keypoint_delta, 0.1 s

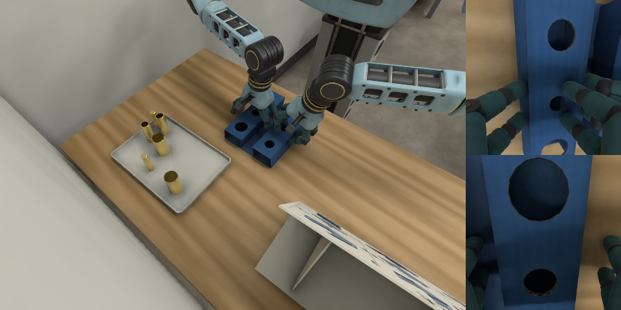R 44 576 522, -6 100 4, -77 -8 64, 112, tips 18 -66 130, 19 66 131, -19 66 131, -19 -67 130. L 135 547 446, -23 95 19, -73 -30 61, 34, tips 19 26 131, 19 -24 131, -19 -24 131, -19 26 131. Base. Camera 594, -3 83 56, 100 3 0

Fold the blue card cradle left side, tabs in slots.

R504508498490505508491493506t501501501i500500500m500500500r500512505 L498505501499500501506501495t500501501i500499500m500500499r500500501 B500500500
